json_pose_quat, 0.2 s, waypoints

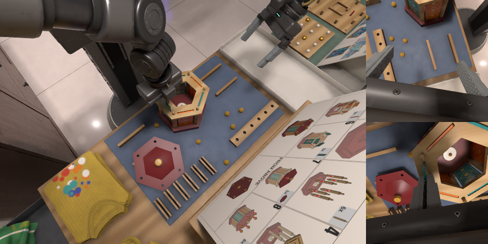R 423 -51 183, 0 1 -100, 1 100 1, 3. L 494 251 230, -15 -54 -83, -89 45 -13, 110. Base. Camera 666 -186 703, -28 23 -93, 67 74 -1
{"right": {"position": [0.423, -0.051, 0.183], "rotation": [0.001, 0.004, 1.000, 0.005], "gripper": 0.003}, "left": {"position": [0.494, 0.251, 0.230], "rotation": [0.212, 0.485, -0.824, 0.202], "gripper": 0.110}, "base": [0.000, 0.000, 0.000]}

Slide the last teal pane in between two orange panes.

{"right": {"position": [0.423, -0.051, 0.169], "rotation": [0.002, 0.004, 1.000, 0.005], "gripper": 0.000}, "left": {"position": [0.493, 0.251, 0.230], "rotation": [0.212, 0.484, -0.825, 0.201]}, "base": [0.000, 0.000, 0.001]}
